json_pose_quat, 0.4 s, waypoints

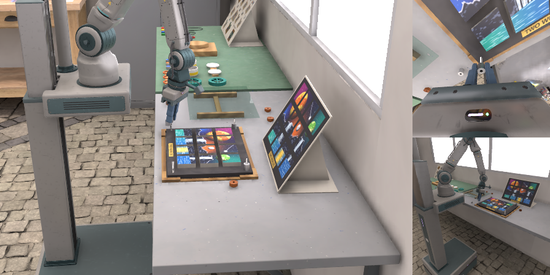R 312 -184 66, -18 11 -98, -53 -85 0, 17. Base. Camera 228 -2016 822, 10 90 -41, 99 -11 0
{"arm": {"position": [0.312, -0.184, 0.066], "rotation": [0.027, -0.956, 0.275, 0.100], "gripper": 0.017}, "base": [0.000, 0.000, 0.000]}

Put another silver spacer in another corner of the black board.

{"arm": {"position": [0.313, -0.183, 0.060], "rotation": [0.028, -0.956, 0.276, 0.100], "gripper": 0.010}}
